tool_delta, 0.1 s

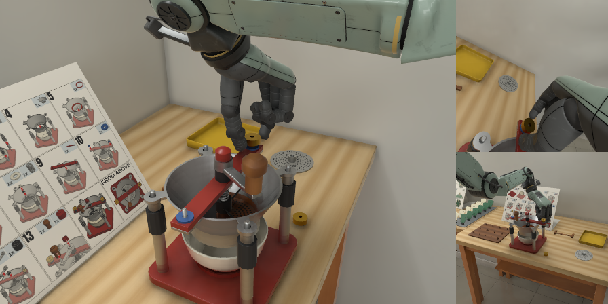R 35 293 565, 0 100 0, 75 0 67, 18, tips 20 30 149, 20 82 150, 8 52 90, -13 48 79. Base. Camera 482, -1 50 87, 100 2 0

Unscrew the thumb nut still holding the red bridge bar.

R500500500500500500498t500503500i500500500m500501500r500500500
